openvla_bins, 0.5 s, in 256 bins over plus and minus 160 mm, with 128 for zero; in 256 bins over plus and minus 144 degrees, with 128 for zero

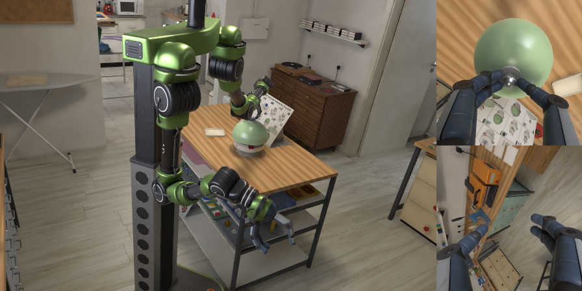R 173 284 1015, 45 89 8, -78 35 52, 72, tips 0 -45 145, 12 44 147, -12 44 147. L 214 -178 2192, -1 90 44, -92 -18 35, 22, tips 0 21 144, 12 -18 145, -12 -18 146. Base. Camera 1093, 9 -88 -47

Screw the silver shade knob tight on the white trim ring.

128 128 128 128 128 128 145 128 128 128 128 128 128 128 128 128 128 128 128 128 126 127 53 128 129 129 128 127 129 128 127 128 128 128 128
